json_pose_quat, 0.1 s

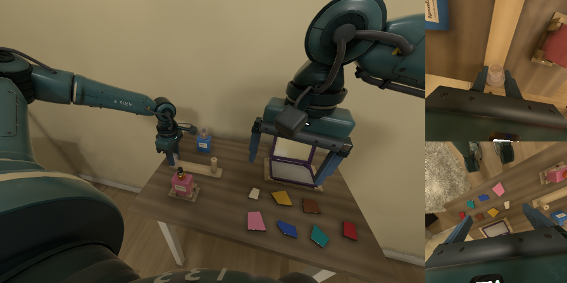R 352 14 1016, 0 0 -100, 0 100 0, 110. L 415 371 821, 0 0 -100, -97 -24 0, 34. Base. Camera 106 41 1229, 71 37 -60, 47 -88 0
{"right": {"position": [0.352, 0.014, 1.016], "rotation": [0.000, 0.000, -1.000, 0.000], "gripper": 0.110}, "left": {"position": [0.415, 0.371, 0.821], "rotation": [0.000, 0.787, -0.617, 0.002], "gripper": 0.034}, "base": [0.000, 0.000, 0.000]}

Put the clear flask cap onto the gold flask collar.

{"left": {"position": [0.414, 0.372, 0.837], "gripper": 0.028}}
